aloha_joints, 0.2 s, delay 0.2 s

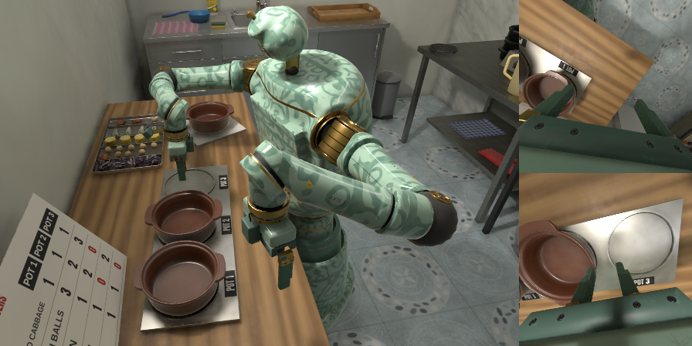R joints 99 32 -83 118 -129 114 67, 430 -88 130, 3 5 -100, -32 -95 -6, 38. L joints 137 81 -101 113 159 -141 88, 400 422 253, 0 0 -100, 0 100 0, 110. Torso joints 243. Base. Camera 612 823 794, -35 -72 -60, -89 45 -1
[2.388, 1.422, -1.763, 1.971, 2.775, -2.460, 1.539, 1.00, 1.719, 0.561, -1.446, 2.061, -2.247, 1.983, 1.168, 0.34, 0.243, 0.000, 0.000, 0.000]

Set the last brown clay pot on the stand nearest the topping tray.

[2.388, 1.421, -1.763, 1.971, 2.776, -2.461, 1.540, 1.00, 1.735, 0.901, -1.434, 2.232, -2.183, 1.970, 0.985, 0.34, 0.243, 0.000, 0.000, 0.000]
